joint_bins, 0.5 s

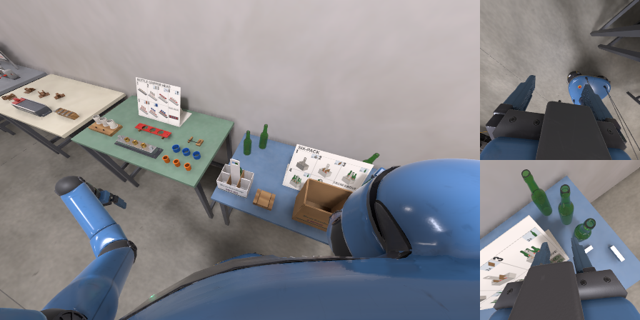R joints 72 26 76 5 -67 -9, 290 -819 271, 25 -52 -82, -90 -44 0, 44. L joints 31 27 78 0 -105 -31, 520 481 253, 0 0 -100, 0 -100 0, 94. Torso joints 831. Base. Head -16 54. Camera 101 -21 988, 57 -17 -80, -28 -96 0

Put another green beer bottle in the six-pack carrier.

150 162 63 140 163 109 120 128 128 127 128 128 128 255 128 128 128 128 128 128
